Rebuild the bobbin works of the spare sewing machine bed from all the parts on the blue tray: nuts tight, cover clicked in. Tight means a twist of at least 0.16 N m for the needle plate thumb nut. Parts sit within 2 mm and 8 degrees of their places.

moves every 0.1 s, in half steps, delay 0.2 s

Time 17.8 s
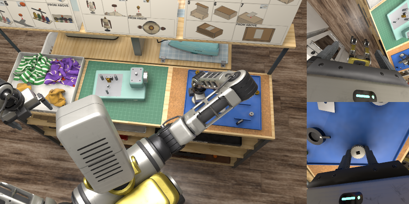C566 R534808384500600500512500401041e558697346 L381707326500600500580500560110e353684267

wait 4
R500476498500498500500
R498450500500494498500
R485428503500482500500
R464418504500470500500
R428428508500464500500
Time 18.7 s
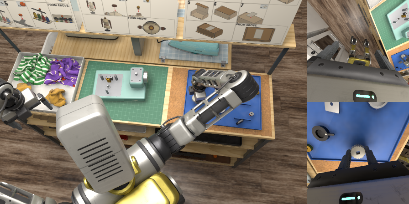C566 R532799384500600500518500402041e558691342 L381707326500600500580500560110e353684267

R394448512498460500500
R377458516498458500500
R379462516500462502500
R411472512500472502500e501566548
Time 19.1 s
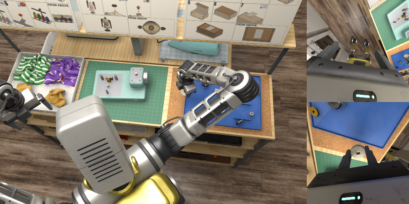C566 R512786386501600500546499411041e557693345 L381707326500600500580500560110e353684267

R445482507500482502500e504566534
R460488505500488502500e504562526
R462488505500488500500
R462488505500488500500
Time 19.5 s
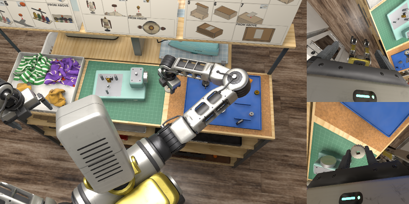C566 R497781388500600500560500420041e557707353 L381707326500600500580500560110e353684267

R466488506500488500500
R459490507500486500500e469664536
R447488508500484500500e438644543
R424482509502476499500e411610555
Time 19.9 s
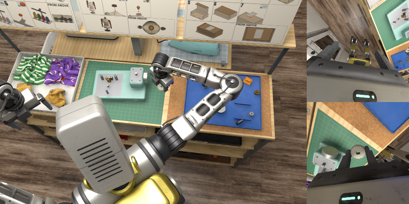C566 R490778389500600499567499425041e555732360 L381707326500600500580500560110e353685267

R420484508500474498500
R409486511500472500500e401536552
R390488515500466500500e394508555
R375492515502462500500e391484552
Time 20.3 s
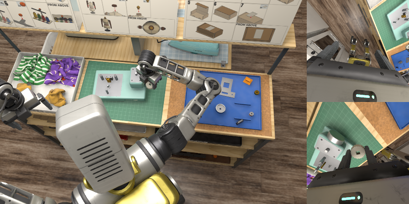C566 R472775391500600499580499439041e534749371 L381707326500600500580500560110e353685267

R369498516501460502500e395466545
R369502516500460502500e395454536
R371502516500460502500e397446527
R377504516501462504500e404444516
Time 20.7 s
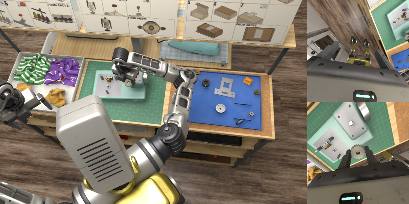C566 R444774395502600499594498465041e510743382 L381707326500600500580500560110e353685267

R385506516501466504500e404460504
R404506514500472502500e413480494
R427506511500478502500
R457504506501486502500
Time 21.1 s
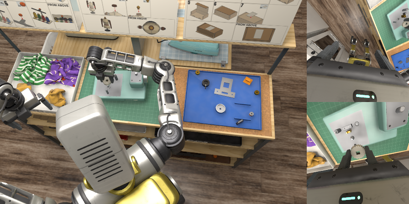C566 R420775398502600500600498491041e488734383 L381707326500600500580500560110e353684267

R483504502
R498502501500500502500
hold
hold
